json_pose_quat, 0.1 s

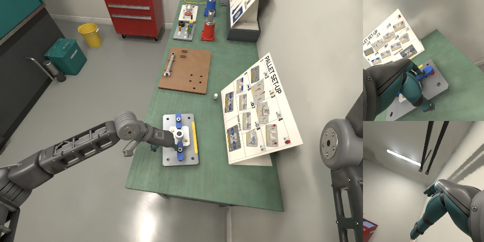R 604 -151 1692, 90 23 -37, 38 -1 92, 96, tips 15 -12 123, 21 106 124, 4 106 125, -13 107 122. L 439 98 971, 0 0 -100, -16 99 0, 52, tips 15 1 124, 16 -91 126, 6 -43 74, -10 -40 66. Base. Head 6 60. Camera 226 8 1597, 49 6 -87, 11 -99 0
{"right": {"position": [0.604, -0.151, 1.692], "rotation": [0.320, 0.541, 0.626, 0.461], "gripper": 0.096, "thumb": [0.015, -0.012, 0.123], "index": [0.021, 0.106, 0.124], "middle": [0.004, 0.106, 0.125], "ring": [-0.013, 0.107, 0.122]}, "left": {"position": [0.439, 0.098, 0.971], "rotation": [0.001, 0.079, -0.997, 0.001], "gripper": 0.052, "thumb": [0.015, 0.001, 0.124], "index": [0.016, -0.091, 0.126], "middle": [0.006, -0.043, 0.074], "ring": [-0.010, -0.040, 0.066]}, "base": [0.000, 0.000, 0.000], "head": [0.110, 1.050]}

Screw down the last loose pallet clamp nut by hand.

{"left": {"position": [0.447, 0.091, 0.971], "rotation": [0.000, 0.081, -0.997, 0.001], "gripper": 0.054, "index": [0.013, -0.095, 0.126], "ring": [-0.010, -0.040, 0.065]}}
